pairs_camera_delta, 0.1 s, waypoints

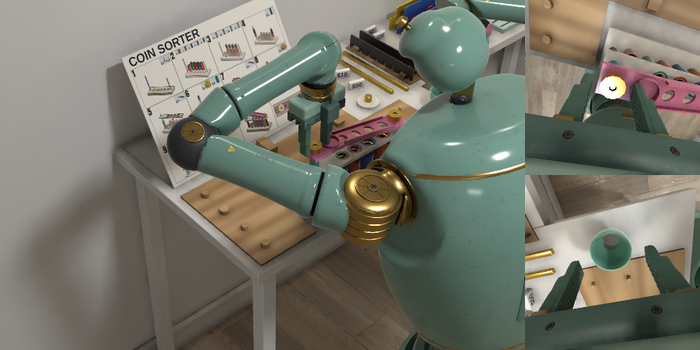R 428 -223 2059, 0 76 64, 65 49 -59, 75. L 104 -62 1719, 1 76 64, 73 -44 52, 46. Base. Camera 1241, 0 -76 -64

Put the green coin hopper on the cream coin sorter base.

R: position x=+0 y=+0 z=+1 | L: position x=-1 y=-9 z=-9 rotation rx=-0.1 ry=-0.5 rz=-0.3 | base forward=+0 left=+0 turn_left=+0.0
